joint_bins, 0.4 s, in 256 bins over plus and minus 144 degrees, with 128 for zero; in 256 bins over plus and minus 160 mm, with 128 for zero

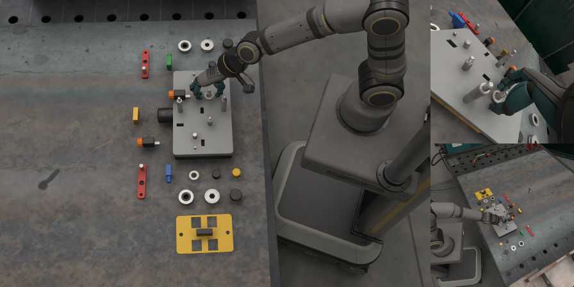R joints -16 8 -3 124 30 14 -37, 467 126 62, -1 0 -100, 92 39 0, 34, tips 13 16 104, 20 62 105, 6 63 105. Torso joints 506. Base. Camera 216 764 1215, 14 -40 -91, -93 -36 1

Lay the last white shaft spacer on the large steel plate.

128 128 128 128 128 128 128 79 128 132 128 128 125 128 128 124 128 128 128 128 128
